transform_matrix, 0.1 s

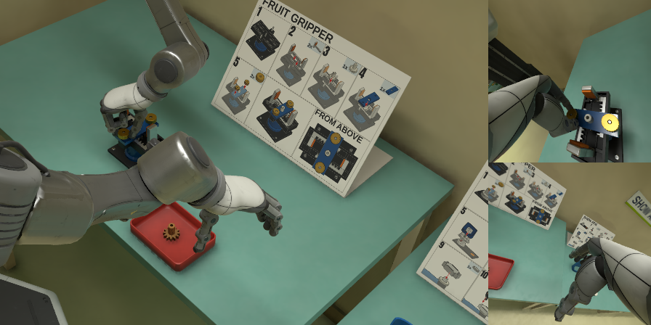R 471 -457 256, 0 0 -100, 100 0 0, 104, tips 9 -10 133, 25 112 135, 7 113 135, -11 113 131. L 448 -7 97, -1 0 -100, 85 -52 -1, 10, tips 16 -33 134, 17 -68 136, 7 -49 67, -11 -46 60. Base. Camera 92 -1075 1132, 38 60 -70, 89 -45 9
right matrix: 0.000 1.000 -0.003 0.471 1.000 0.000 0.002 -0.457 0.002 -0.003 -1.000 0.256; gripper: 0.104; thumb: 0.009 -0.010 0.133; index: 0.025 0.112 0.135; middle: 0.007 0.113 0.135; ring: -0.011 0.113 0.131
left matrix: 0.522 0.853 -0.006 0.448 0.853 -0.522 0.000 -0.007 -0.003 -0.006 -1.000 0.097; gripper: 0.010; thumb: 0.016 -0.033 0.134; index: 0.017 -0.068 0.136; middle: 0.007 -0.049 0.067; ring: -0.011 -0.046 0.060
base: 0.000 0.000 0.000

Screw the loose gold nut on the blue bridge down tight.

right matrix: 0.000 1.000 -0.004 0.471 1.000 0.000 0.003 -0.457 0.003 -0.004 -1.000 0.256
left matrix: 0.581 0.814 -0.008 0.448 0.814 -0.581 0.001 -0.007 -0.003 -0.007 -1.000 0.097; gripper: 0.000; thumb: 0.017 -0.053 0.128; index: 0.020 -0.046 0.127; ring: -0.011 -0.045 0.061
